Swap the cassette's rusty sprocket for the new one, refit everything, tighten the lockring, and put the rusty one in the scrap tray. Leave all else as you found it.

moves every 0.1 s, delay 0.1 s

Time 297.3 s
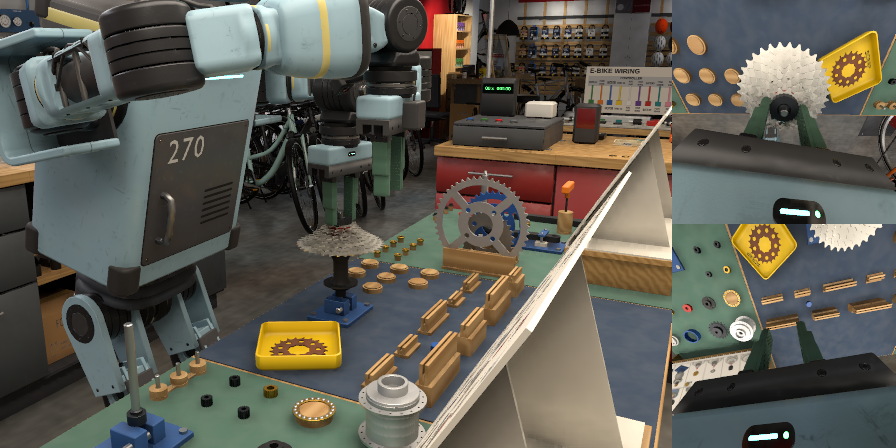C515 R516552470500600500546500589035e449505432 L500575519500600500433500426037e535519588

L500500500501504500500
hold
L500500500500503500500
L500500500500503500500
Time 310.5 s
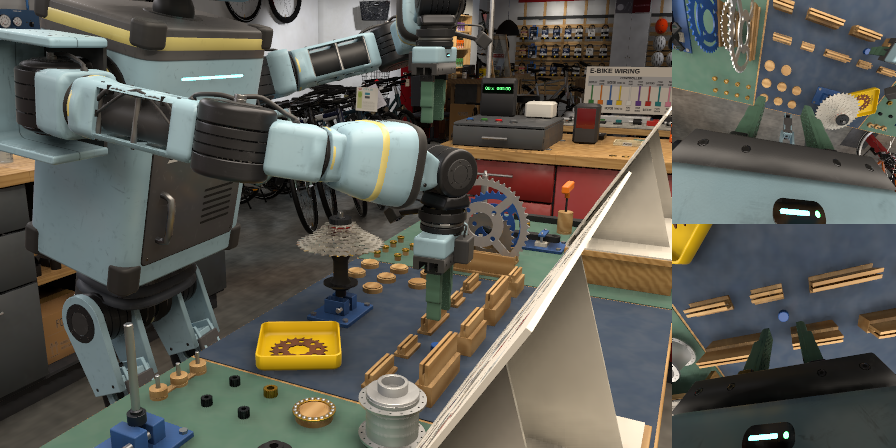C515 R537602481500600500546500589035e467532453 L543537555500600500454500411050e532503628

R500515500
R500511500
R499508500
R499506500
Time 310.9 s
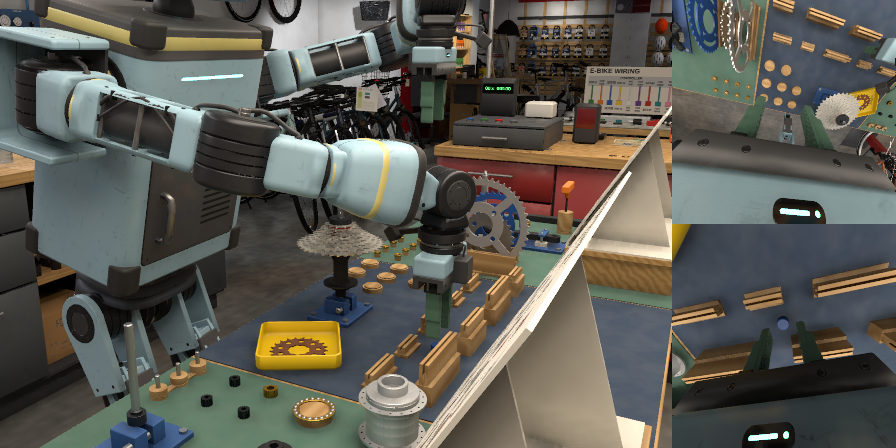C515 R537609481500600500546500589035e467536454 L543537555500600500454500411050e532503628

R500505499
hold
hold
hold
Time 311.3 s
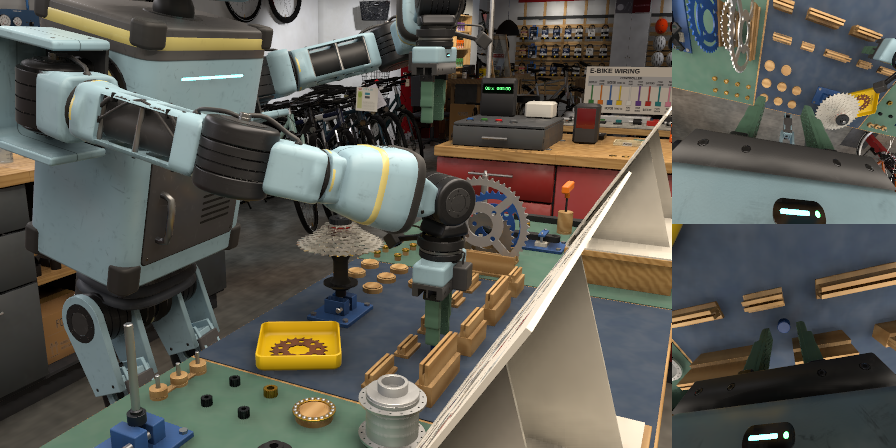C515 R537611481500600500546500589035e467537454 L543537555499600500454500411050e532503628

R499501500
R499503500
R499505500
R500507501
R500508501
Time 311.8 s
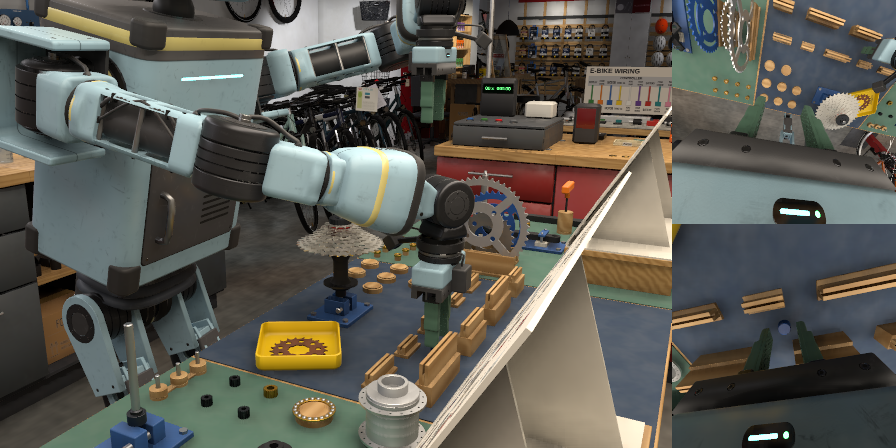C515 R537612481500600500546500589035e467537454 L543537555499600500454500411050e532503628

R500507500
R500505499
R500504499
hold
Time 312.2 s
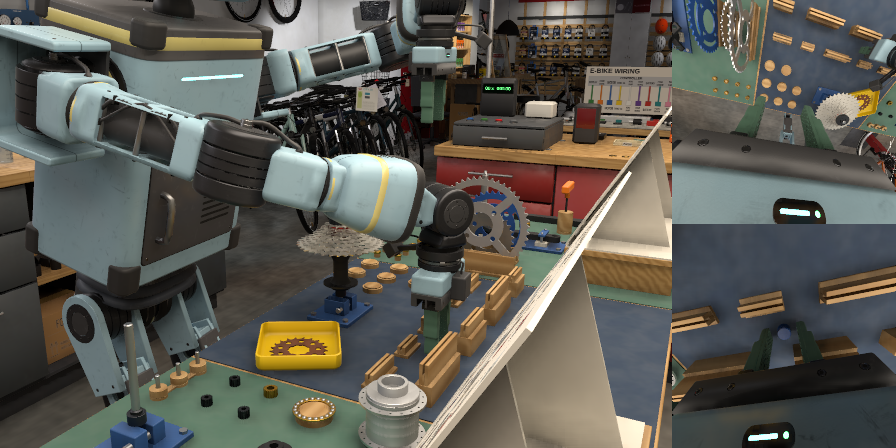C515 R537616481500600500546500589035e467539455 L543537555499600500454500411050e532503628

hold
R500499500500500500465
hold
R500500500
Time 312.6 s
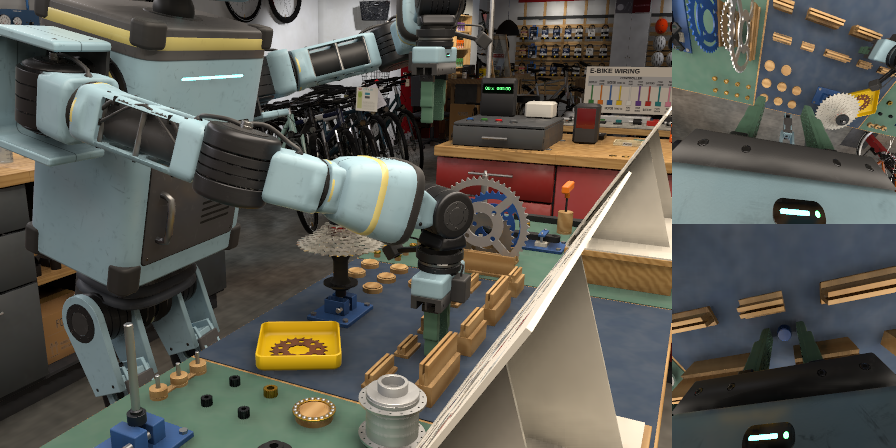C515 R537616481500600500546500589028e467539455 L543537555499600500454500411050e532503628

hold
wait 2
R500499500
R500497501
R500493500
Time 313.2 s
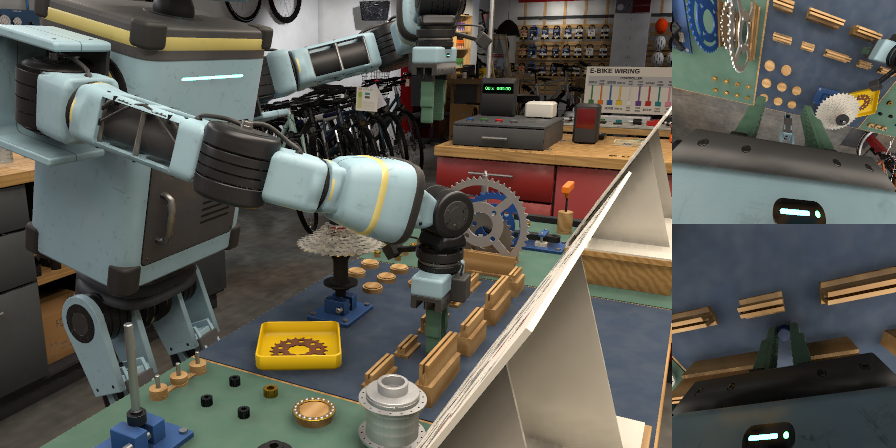C515 R537616481500600500546500589018e467539455 L543537555499600500454500411050e532503628

R500491499
R500489499
R500487499
R500483499
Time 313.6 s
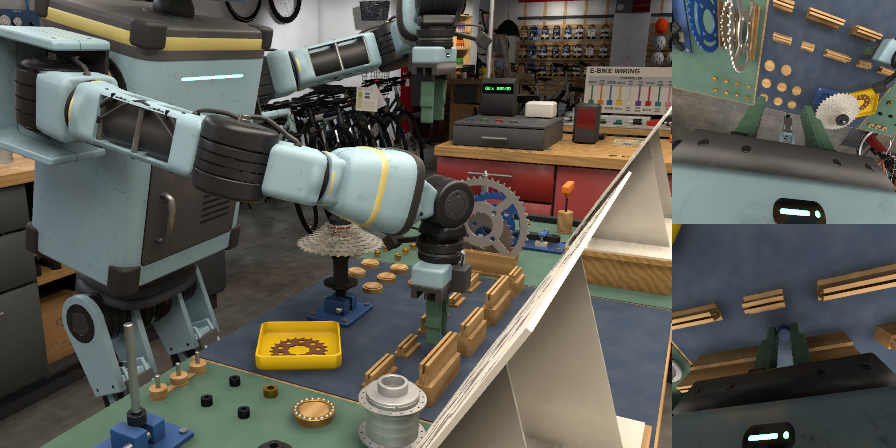C515 R537610481500600500546500589018e467536454 L543537555499600500454500411050e532503628

R500481500
R500479501
R500476501
R498473501
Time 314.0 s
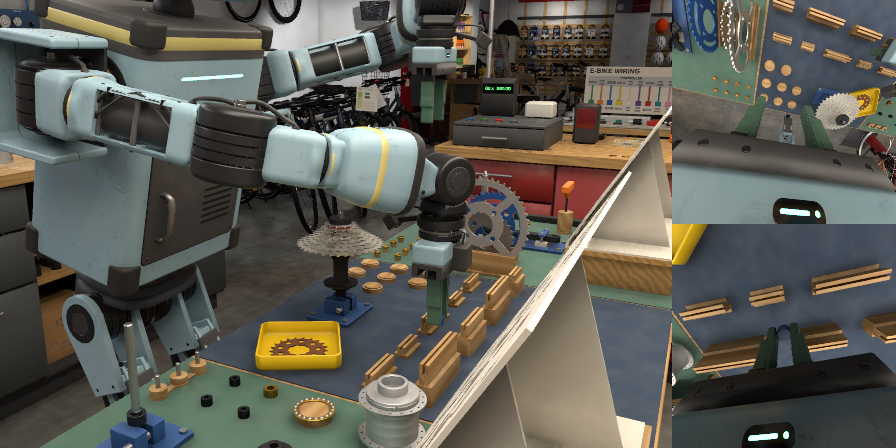C515 R537601481500600500546500589018e467531452 L543537555499600500454500411050e532503628

R496472502
R495470504
R494468506
R493468508
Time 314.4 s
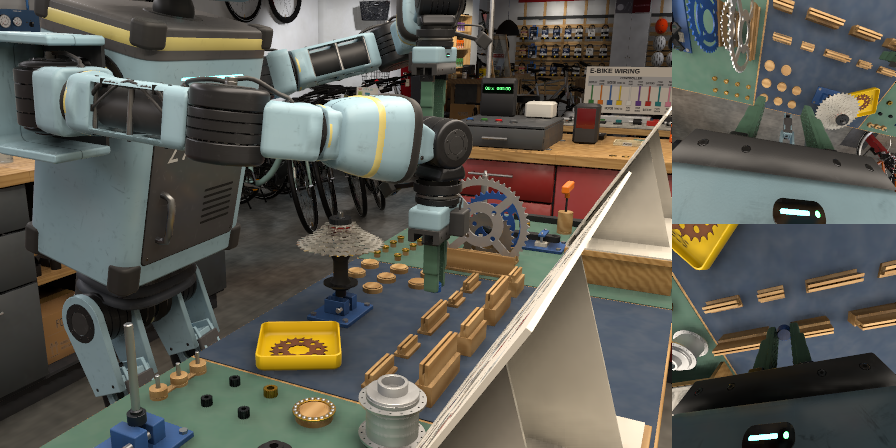C515 R535587483501600500546500589018e466524449 L543537555499600500454500411050e532503628

R492470511e499480497
R488471513
R484471516
R482473518
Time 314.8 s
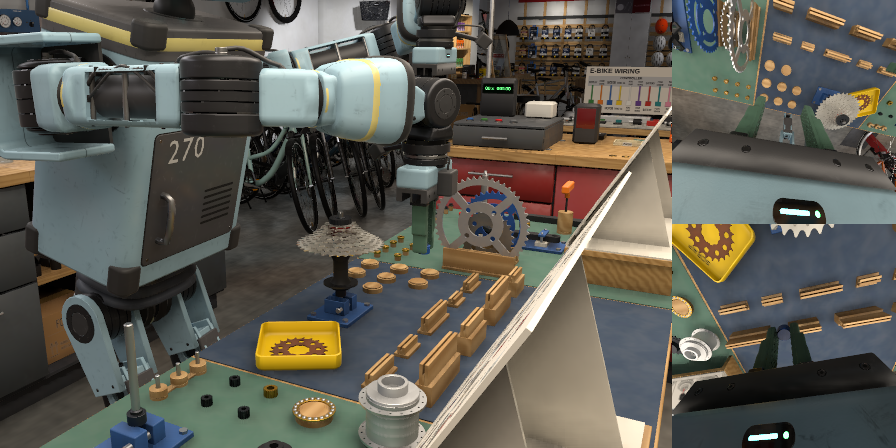C515 R529574488501600500546500589018e464516447 L543537555499600500454500411050e532503628

R481477520
R479483521
R479486521
R478489522
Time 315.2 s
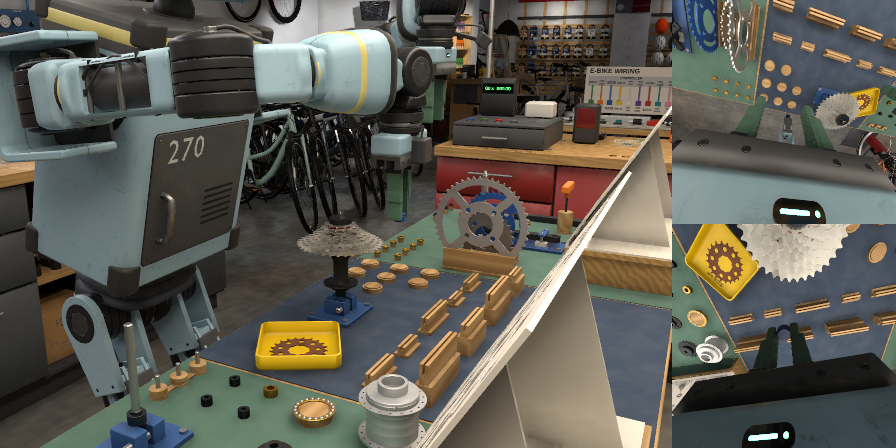C515 R522567496500600500546500589018e463512446 L543537555499600500454500411050e532503628

R478492522
R479495522
R480497522
R481499520
